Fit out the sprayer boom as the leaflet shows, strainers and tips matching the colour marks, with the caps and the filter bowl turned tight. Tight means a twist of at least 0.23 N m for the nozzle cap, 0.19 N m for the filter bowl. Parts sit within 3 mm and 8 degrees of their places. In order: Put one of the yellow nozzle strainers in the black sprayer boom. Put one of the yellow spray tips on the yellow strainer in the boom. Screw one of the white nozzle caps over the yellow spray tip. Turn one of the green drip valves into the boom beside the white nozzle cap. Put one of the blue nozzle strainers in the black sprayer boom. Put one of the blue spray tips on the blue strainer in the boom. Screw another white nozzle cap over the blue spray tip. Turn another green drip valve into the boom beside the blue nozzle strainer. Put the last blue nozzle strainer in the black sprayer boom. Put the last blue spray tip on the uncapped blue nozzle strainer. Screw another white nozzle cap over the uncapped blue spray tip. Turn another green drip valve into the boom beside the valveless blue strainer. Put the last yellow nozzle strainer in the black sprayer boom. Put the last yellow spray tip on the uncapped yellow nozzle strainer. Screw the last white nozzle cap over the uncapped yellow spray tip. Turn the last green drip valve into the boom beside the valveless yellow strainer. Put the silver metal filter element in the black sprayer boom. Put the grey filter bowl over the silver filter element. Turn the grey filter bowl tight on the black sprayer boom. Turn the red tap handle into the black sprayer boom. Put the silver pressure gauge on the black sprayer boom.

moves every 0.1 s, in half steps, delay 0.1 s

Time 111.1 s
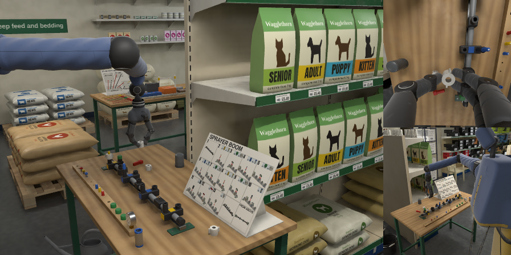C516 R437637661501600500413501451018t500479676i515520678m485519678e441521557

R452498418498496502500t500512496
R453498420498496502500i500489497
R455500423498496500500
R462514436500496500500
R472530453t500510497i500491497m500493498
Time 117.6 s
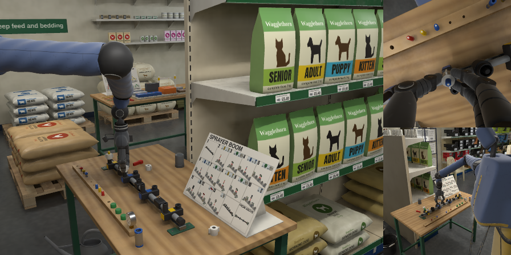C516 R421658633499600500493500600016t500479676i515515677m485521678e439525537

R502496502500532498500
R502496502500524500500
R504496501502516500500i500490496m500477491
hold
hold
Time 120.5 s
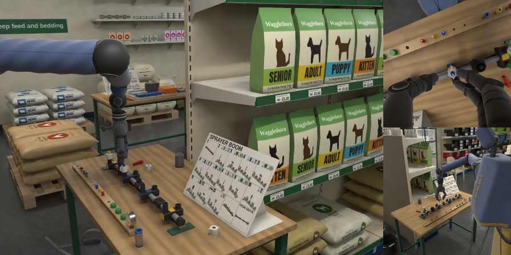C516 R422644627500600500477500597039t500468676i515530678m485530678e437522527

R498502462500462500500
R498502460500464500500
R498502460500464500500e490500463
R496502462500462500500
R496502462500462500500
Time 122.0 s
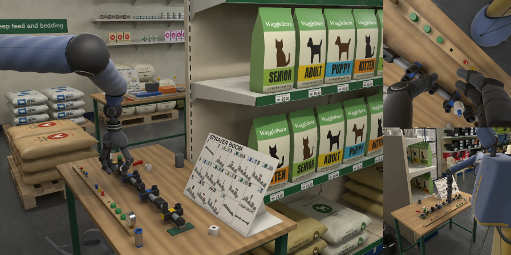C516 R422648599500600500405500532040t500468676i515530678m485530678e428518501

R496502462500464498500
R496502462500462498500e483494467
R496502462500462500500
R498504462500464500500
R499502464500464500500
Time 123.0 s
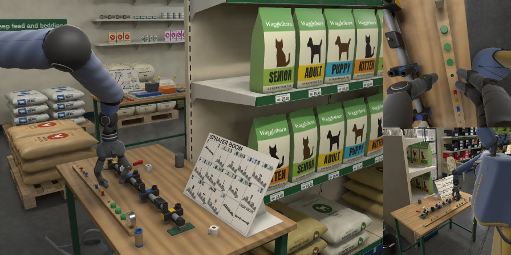C516 R421652579500600499406500465040t500468676i515530678m485530678e420512486

R497526478500474500500e494502493
R497534486500480500500
R496540493500488500500
R498538498502492500500
R498534498
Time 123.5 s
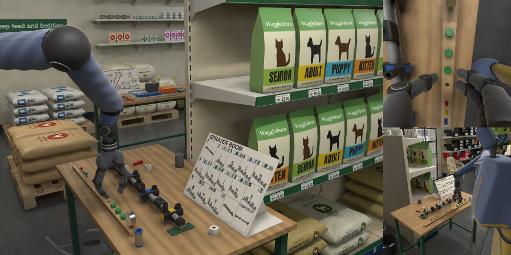C516 R421662575500600500415500447040t500468676i515530678m485530678e420512487

R498522500500496500500
R498512498
hold
hold
hold
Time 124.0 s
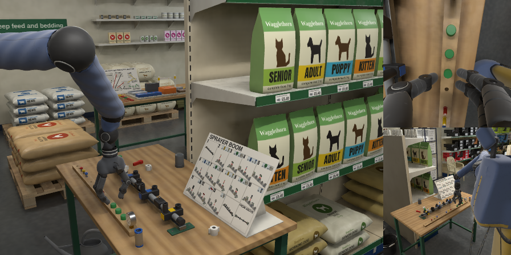C516 R421666575500600500416500446040t500468676i515530678m485530678e422513489

R498502500
R498506502
R496512503
R496516501
R498520500
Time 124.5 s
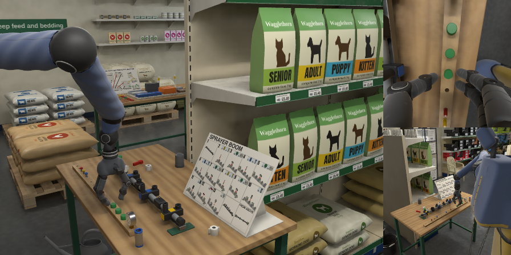C516 R421668575500600500416500446040t500468676i515530678m485530678e422513490

R498518500
R498514500
R498508498
hold
hold
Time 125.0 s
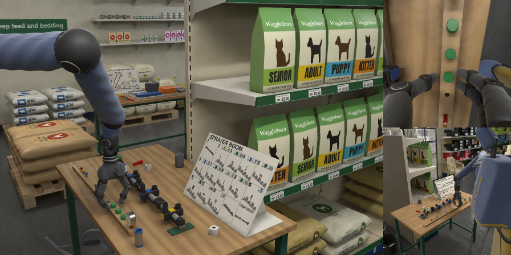C516 R421673575500600500416500446040t500468676i515530678m485530678e424514493

R496498501
hold
R498498500
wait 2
R500498500
hold
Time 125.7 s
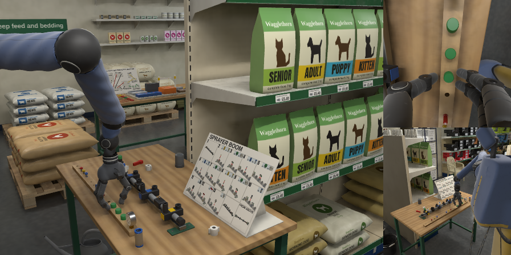C516 R421673575500600500416500446040t500468676i515530678m485530678e424514494

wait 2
Rt500504500i500495500m500495500
hold
Rt500504500i500495500m500495500
Rt500504500i500495500m500495500
Rt500504501i500499500m500499500
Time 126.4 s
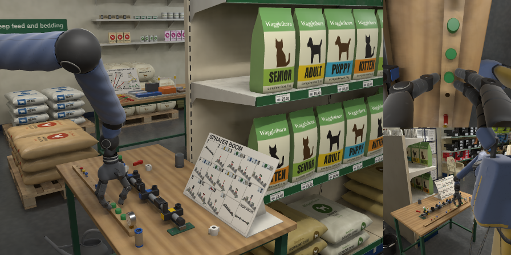C516 R421673575500600500416500446032t500472676i515526678m485526678e424514494

Rt500504501m500501500
Rt500505500m500501499
Rt500506500
Rt500506500
Rt500505500
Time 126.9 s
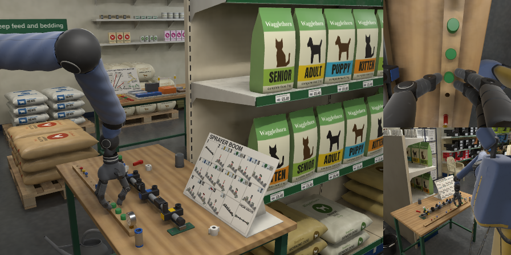C516 R421673575500600500416500446024t500480677i515526679m485526678e424514494

Rt500506500
Rt500506500m500501501
Rt500503499i500496499m500499500
Rt500505497i500492498m500496499
Rt500509495i500489497m500492498
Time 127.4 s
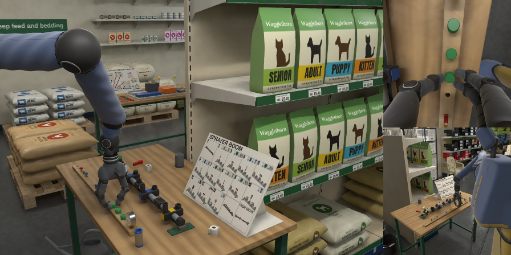C516 R422673576500600500416500446020t500484677i515527679m485526678e424514494

Rt500510495i500488496m500492498
Rt500510496i500492498
hold
hold
hold
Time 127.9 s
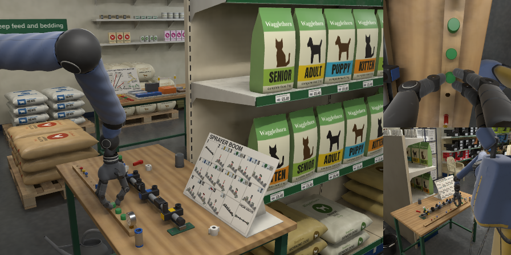C516 R422673576500600500416500446013t500486675i515522678m485522677e424514494

R498496498
R498494500
R498490500
R498486498
R498476498500498500500
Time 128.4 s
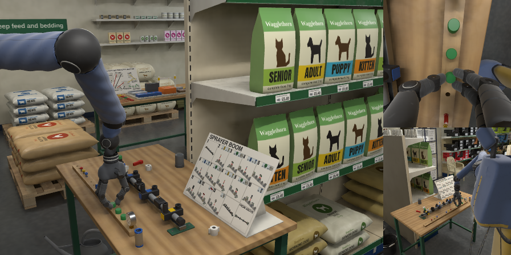C516 R422672576500600500416500446013t500487675i515522678m485522677e424514493

R498464500e487496478
R498450500500498498500
R498440498500496498500
R498426500500494500500e481484467
R496420503500492500500
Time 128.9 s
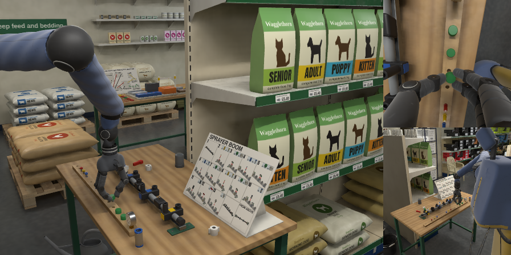C516 R422662575501600500417501444013t500487675i515522678m485522677e420512487

R499416515500486500500
R499422527498478500500e498498498
R505436544496470499500i500491497
R507458554496466499500
R506476560496462501500
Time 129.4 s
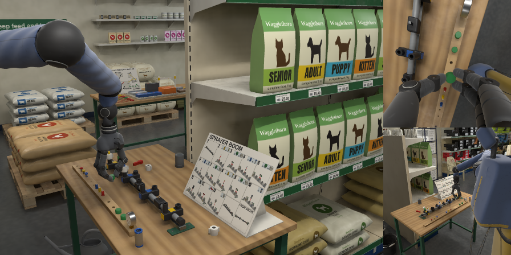C516 R422642581501600500427501431013t500487675i515522678m485522677e418509484

R506488560496462499500
R508494560496464499500e535524560
R508496560496464499500
R506496558498464498500
R506498556496464499500
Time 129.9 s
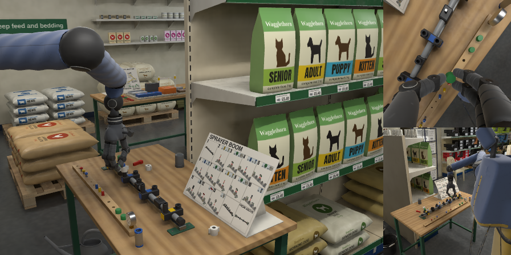C516 R425639596502600497455498411013t500487675i515522678m485522677e427514499

R506496558496464499500
R506496558496464499500
R506496558498464500500
R508498558498464500500
R508498558496464499500
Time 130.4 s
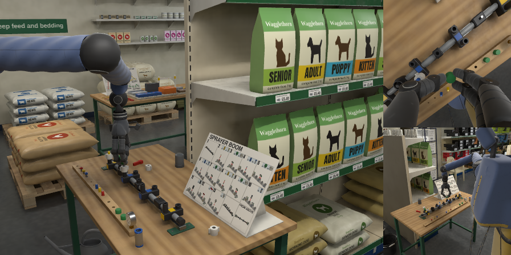C516 R427639612503600494487495401013t500487675i515522678m485522677e434518516

R508496558496464499500
R506496556496464501500
R506496556496464501500
R504496558496464501500
R504498558496464501500
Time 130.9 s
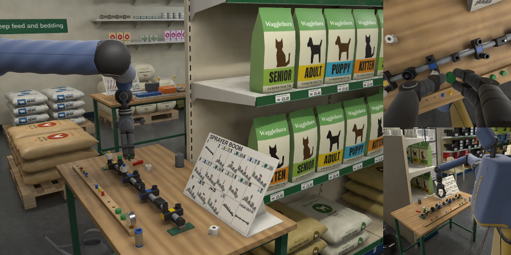C516 R430639627504600492520491402012t500487675i515522678m485522677e438523533

R506504556496466501500
R507512552496468501500
R504530538498474500500
R501546524500480500500
R498550511
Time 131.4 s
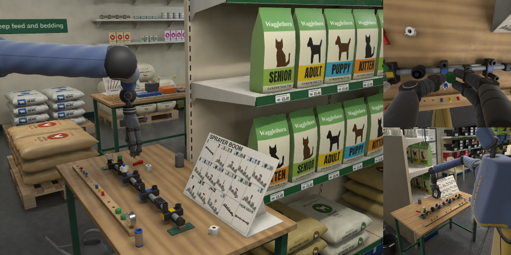C516 R433643642505599490548488413012t500487675i515522678m485522677e440528548

R498544502500496498500e501506516
R497536496
R496528499502498500500
R495520497
R498512498
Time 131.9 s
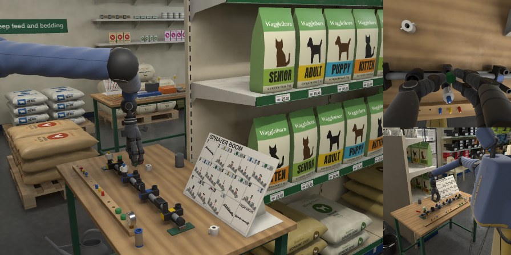C516 R433655643506599489553488416012t500487675i515522678m485522677e440531553

hold
hold
R498496498t500508497m500494498
hold
hold
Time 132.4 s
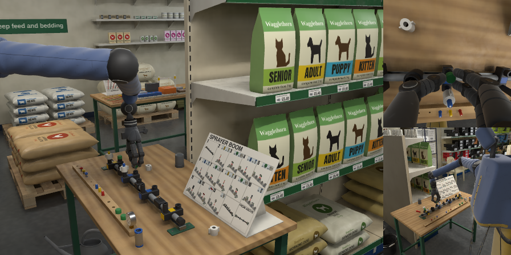C516 R433657643506599490553488416012t500487675i515522678m485522677e440531553

hold
hold
R495496497
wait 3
R498498498
R498500498
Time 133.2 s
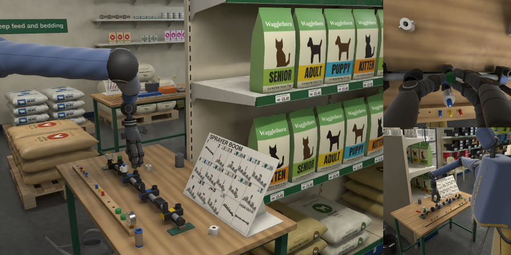C516 R432657643506599490553488416012t500487676i515522678m485522677e440531553

R498504498
R498506498
R498508498
R498508498
R498506498
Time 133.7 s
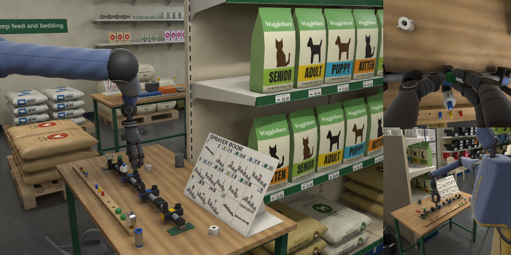C516 R433659643506599490553488416012t500487676i515522678m485522677e440532554

R498506498
R498506498
R497504496
R497502496
hold
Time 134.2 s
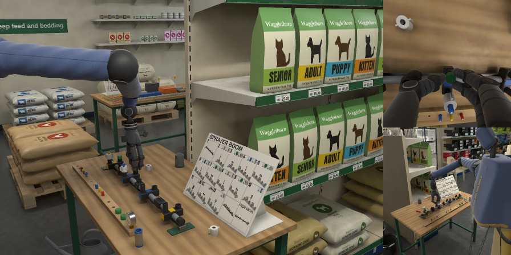C516 R433661643506599490553488416012t500487676i515522678m485521677e440532554

hold
R498502498t500513494i500487495m500491497
R498506498t500515494i500486495m500490497
R497508496i500485495m500489497
R497508496t500515494
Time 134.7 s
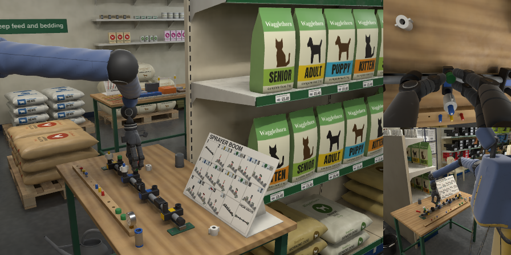C516 R432661643506599490553488416011t500487675i515521677m485521676e440532554

R497510496i500485495
R497512496
R497510496
R497510496
R497510496
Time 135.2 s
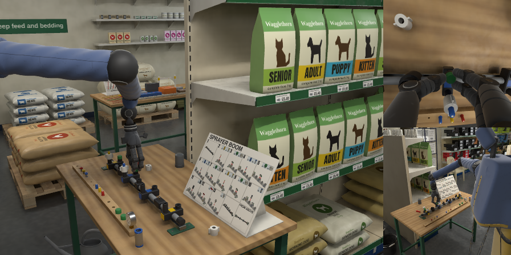C516 R432662643506599490553488416011t500488675i515521677m485521677e440533555

R497512496
hold
Rt500516493i500487496
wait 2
R499506496
R499502496
R497500496
R497498496
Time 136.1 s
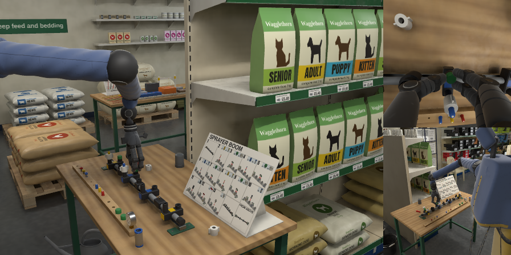C516 R432662643506599490553488416011t500488675i515521677m485521677e440533555

R497496496
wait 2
Rt500508496i500493498m500494498
Rt500500499i500499500m500499500
Rt500498500i500501500m500502500
R498498498t500498500i500503500m500503500
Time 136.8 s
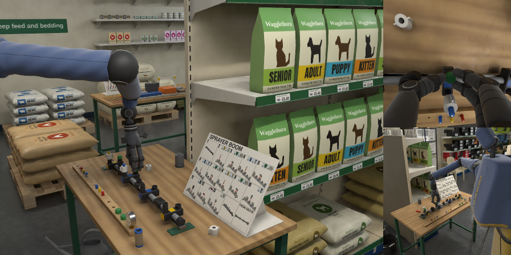C516 R432662643506599490553488416013t500486675i515522678m485521677e440533554

Rt500497500i500504500m500505500
Rt500488500i500509500m500509500
Rt500484501i500509500m500509501
Rt500489501i500504500m500505501
Ri500498500m500499501
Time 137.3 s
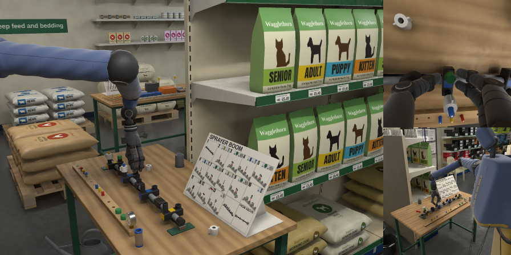C516 R432662643506599490553488416036t500473676i515531678m485531678e440533554

Rm500496500
Rm500497500
hold
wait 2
R498488498
R498478498502502502500
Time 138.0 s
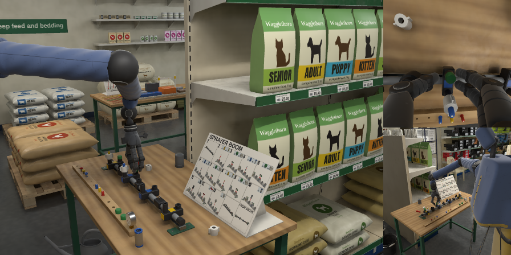C516 R432662643506599490553488416035t500471676i515528678m485528678e440533554

R497466496505504503500
R499452496507506503500
R500438498509508504500
R496430499511510506500
R482434500509518504500
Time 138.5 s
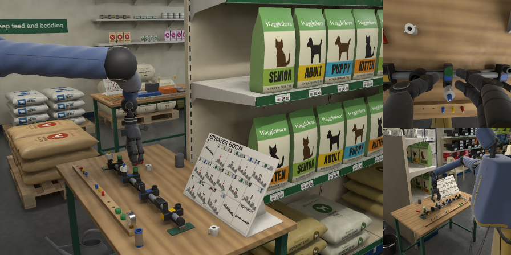C516 R432651643503600496549495413035t500471676i515528678m485528678e440529547

R466448503507528505500
R453472508505534503500
R446494507502538502500
R442504506500538500500
R442504506498538500500
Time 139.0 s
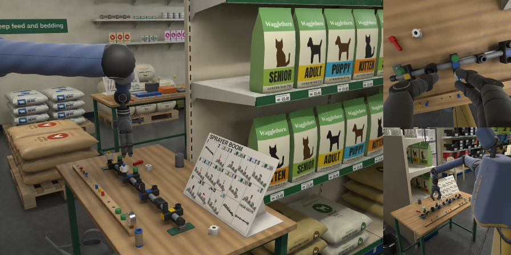C516 R422643645500600501523501403035t500471676i515528678m485528678e440527542

R440504506500536500500
R440504506500536500500
R442504506500538500500
R442506506500538502500
R442506508500536502500e501504526
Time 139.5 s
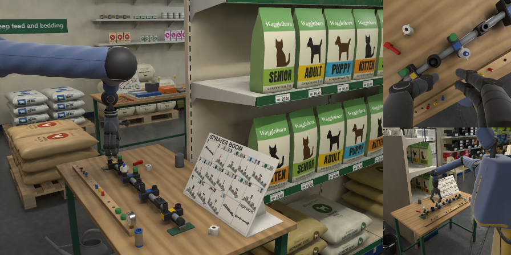C516 R407645647501600500488500401035t500471676i515528678m485528678e440529548

R440506508500536500500
R440504508500538500500
R440506504500538500500
R442504506500538500500
R442506506500536500500
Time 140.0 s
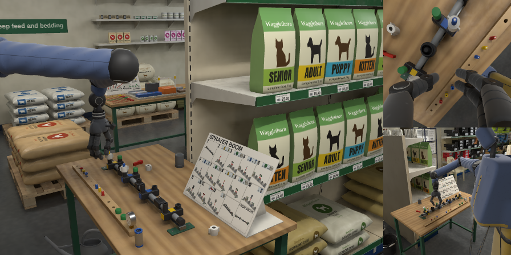C516 R392647649501600500455501411035t500471676i515528678m485528678e440532557

R442506506500538502500
R442506508500536502500e498510537
R446508507500536500500
R448512507500534500500
R456522505498530500500
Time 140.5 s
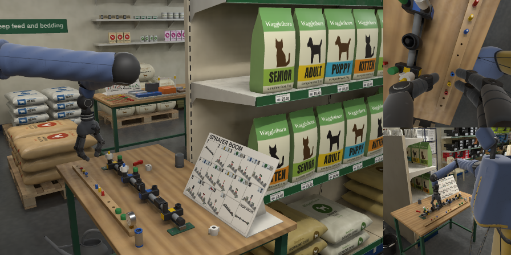C516 R378650651501600500428501431035t500471676i515528678m485528678e440536568

R464534503498526500500
R476544501500518500500
R487544499502510500500
R495538497
R497530496500502502500
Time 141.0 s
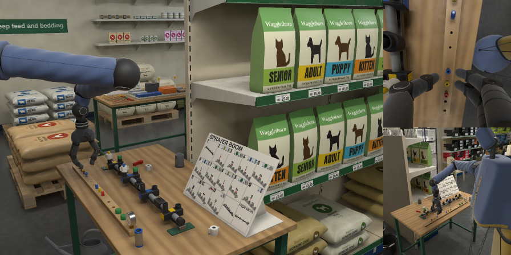C516 R372660652501600500417500445035t500471676i515528678m485528678e438541576

R498522498500502500500
R498512500
R496504501
hold
hold
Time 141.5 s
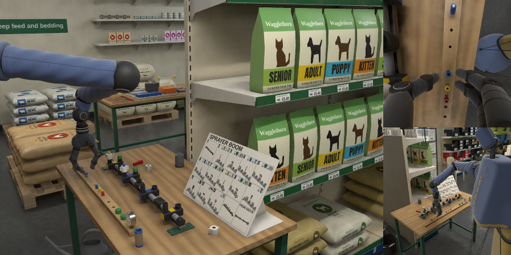C516 R371665652500600500416500446035t500471676i515528678m485528678e438544577

hold
R498500498t500505500i500496500m500495500
R498504498
R498510498t500505500i500496500m500495500
R497516496t500504500i500496500m500495500
R499518496t500503500i500496500
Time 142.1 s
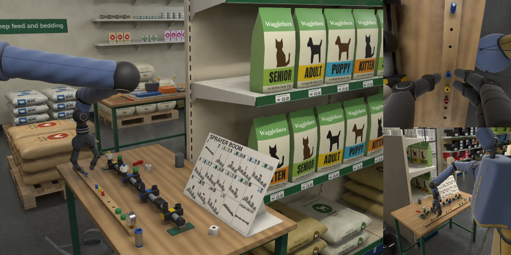C516 R371667652500600500416500446026t500475676i515524678m485524678e438544577

R500518498t500504499i500497499m500497499
R498512500t500501500i500498500m500499500
R496506499t500504499i500497499m500497499
R496502499t500499501i500499501m500500501
Rt500503499i500499500m500498500
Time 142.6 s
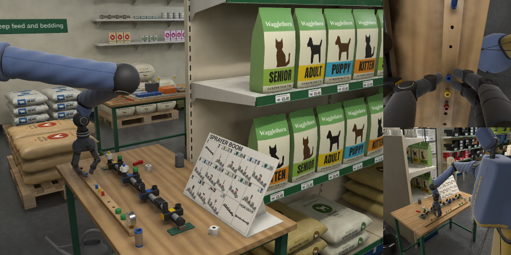C516 R372671652500600500416500446018t500479676i515520677m485520678e438546577

Rt500498501i500501501m500501501
hold
Rt500503500i500497500m500496500
Rt500505500i500495500m500495500
Rm500494500
Rt500504500i500495500m500495500
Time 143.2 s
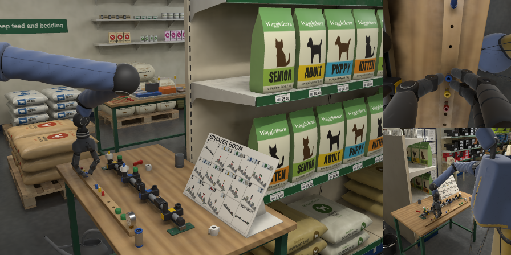C516 R371671652500600500416500446010t500484676i515516678m485515678e437546577

Rt500504500i500495500m500495500
Rt500504500i500495500m500494500
Rt500502500i500495500m500494500
Ri500499499m500498499
Rt500504498i500498498m500498498
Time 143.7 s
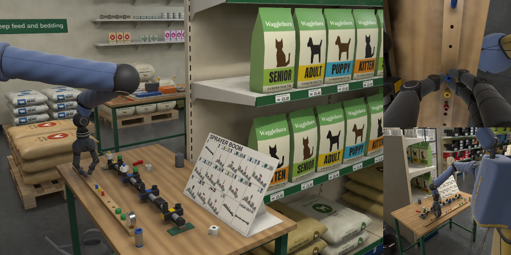C516 R371671652500600500416500446002t500486677i515512679m485510679e437546577

hold
Rt500506498i500496499m500497499
R498496498e501488494
R498490498
R498482498
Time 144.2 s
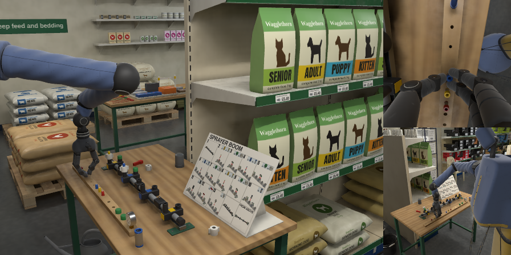C516 R372671652500600500416500446001t500488676i515512678m485510678e437546577

R498474498
R498458498
R498448498
R498440498
R500428498
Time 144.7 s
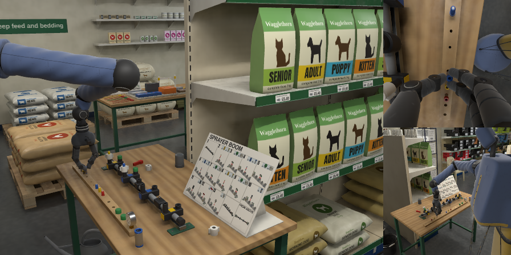C516 R372662652500600500416500446001t500488676i515512678m485510678e438542576

R505420495
R521422481
R537430470
R554450456
R565474448
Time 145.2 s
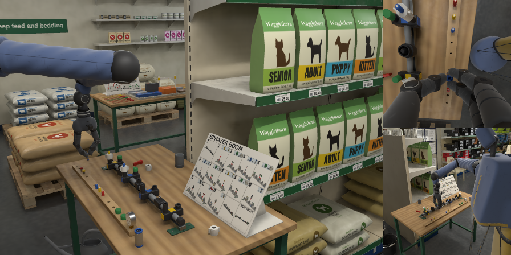C516 R378643648500600500416501446000t500488676i515512678m485510678e440534566

R570490443
R570496443
R570496444
R570496444
R568498445
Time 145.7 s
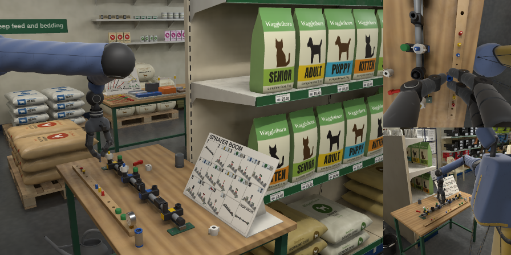C516 R397641633500600500416500446000t500488676i515512678m485510678e440526542

R568498443e484474413
R570496443
R570496443
R570496444e479476429
R568498445
